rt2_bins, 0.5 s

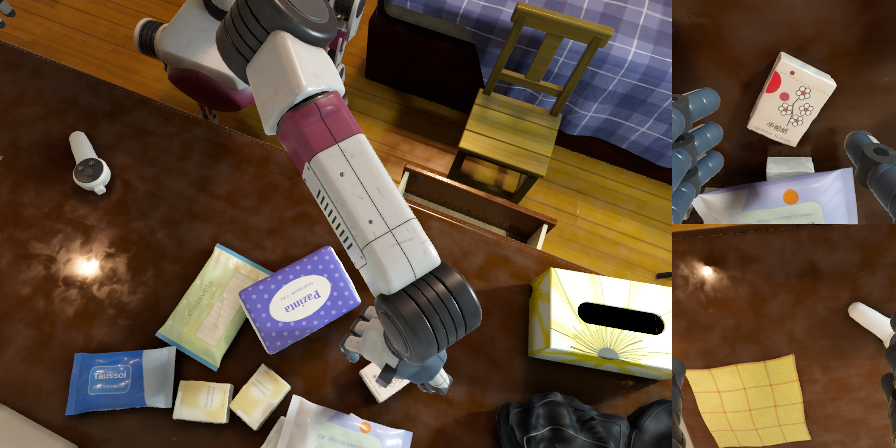R 540 -120 913, -3 -6 -100, 0 100 -6, 126, tips 0 -75 145, 23 74 147, 0 74 147, -23 74 147. L 720 649 750, 7 0 -100, 17 99 1, 79, tips 0 49 145, 23 -48 147, 0 -48 147, -23 -48 146. Camera 823 617 1401, -36 -17 -92, -41 91 -1

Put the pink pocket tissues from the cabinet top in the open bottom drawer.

0 128 128 128 128 128 128 0 128 128 128 128 128 128 128 128 128 128 128 128 130 130 107 132 133 65 97 128 128 128 128 128 128 128 128 128 128 128 128
